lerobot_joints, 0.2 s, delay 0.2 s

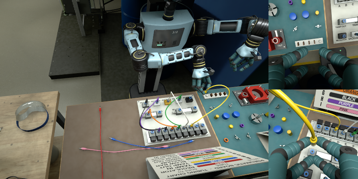R joints 93 4 -82 97 52 -90 164, 506 108 1069, 66 14 -73, 26 -96 5, 5, tips 19 -10 131, 19 11 131, -19 5 128, -19 -5 128. L joints 121 62 -87 101 -73 109 -56, 447 289 1173, 14 -3 -99, -15 -99 1, 18, tips 19 17 131, 19 -17 131, -19 -17 131, -19 17 131. Torso joints 682. Base. Camera 935 -366 1786, -56 11 -82, 16 99 3
{"right_j1.pos": 93.3, "right_j2.pos": 3.9, "right_j3.pos": -82.2, "right_j4.pos": 96.6, "right_j5.pos": 51.9, "right_j6.pos": -89.8, "right_j7.pos": 164.3, "right_grip.pos": 4, "right_thumb_x.pos": 18.7, "right_thumb_y.pos": -9.9, "right_thumb_z.pos": 130.8, "right_index_x.pos": 18.6, "right_index_y.pos": 11.1, "right_index_z.pos": 131.2, "right_middle_x.pos": -18.6, "right_middle_y.pos": 4.9, "right_middle_z.pos": 128.3, "right_ring_x.pos": -18.6, "right_ring_y.pos": -4.7, "right_ring_z.pos": 128.3, "left_j1.pos": 120.7, "left_j2.pos": 61.7, "left_j3.pos": -87.1, "left_j4.pos": 101.0, "left_j5.pos": -73.1, "left_j6.pos": 108.7, "left_j7.pos": -55.7, "left_grip.pos": 16, "left_thumb_x.pos": 18.6, "left_thumb_y.pos": 17.2, "left_thumb_z.pos": 130.7, "left_index_x.pos": 18.6, "left_index_y.pos": -16.8, "left_index_z.pos": 131.2, "left_middle_x.pos": -18.6, "left_middle_y.pos": -17.4, "left_middle_z.pos": 130.7, "left_ring_x.pos": -18.6, "left_ring_y.pos": 17.2, "left_ring_z.pos": 130.7, "t1.pos": 681.8, "forward.pos": 0.0, "left.pos": 0.0, "turn_left.pos": 0.0}

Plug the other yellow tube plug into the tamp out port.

{"right_j1.pos": 81.2, "right_j2.pos": 3.9, "right_j3.pos": -85.0, "right_j4.pos": 96.1, "right_j5.pos": 39.8, "right_j6.pos": -86.6, "right_j7.pos": 164.4, "right_grip.pos": 0, "right_thumb_x.pos": 18.7, "right_thumb_y.pos": 15.5, "right_thumb_z.pos": 116.2, "right_index_x.pos": 18.6, "right_index_y.pos": -24.5, "right_index_z.pos": 107.7, "right_middle_x.pos": -18.6, "right_middle_y.pos": -24.1, "right_middle_z.pos": 107.9, "right_ring_x.pos": -18.6, "right_ring_y.pos": 24.3, "right_ring_z.pos": 107.2, "left_j1.pos": 121.6, "left_j2.pos": 62.3, "left_j3.pos": -88.4, "left_j4.pos": 99.4, "left_j5.pos": -73.1, "left_j6.pos": 110.3, "left_j7.pos": -57.7, "left_grip.pos": 16, "left_thumb_x.pos": 18.6, "left_thumb_y.pos": 16.4, "left_thumb_z.pos": 130.7, "left_index_x.pos": 18.6, "left_index_y.pos": -16.6, "left_index_z.pos": 131.1, "left_middle_x.pos": -18.6, "left_middle_y.pos": -17.4, "left_middle_z.pos": 130.6, "left_ring_x.pos": -18.6, "left_ring_y.pos": 17.5, "left_ring_z.pos": 130.8, "t1.pos": 683.0, "forward.pos": 0.1, "left.pos": 0.0, "turn_left.pos": 0.0}
